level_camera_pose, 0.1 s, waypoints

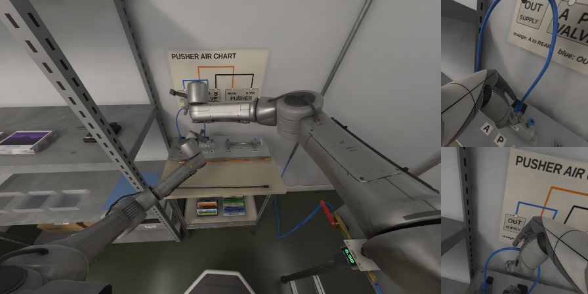R -174 383 674, -42 88 24, 7 -23 97, 22, tips 14 24 134, 16 77 135, 7 47 80, -11 44 71. L -104 578 670, 53 62 58, 74 0 -67, 18, tips 15 -26 134, 16 -76 135, 7 -47 80, -11 -43 71. Base. Head 3 44. Camera 667, 0 70 72, 100 0 0
R456596418458588524507477597022t500500500i500500500m500500500r500500500 L474644418553562558574500433018t500500500i500500500m500500500r500500500 B500500500 E500500

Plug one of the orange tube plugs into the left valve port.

R457593418459588524507477597022r500501500 L473644417554561558574499433019r500499500 B501500500 E497496
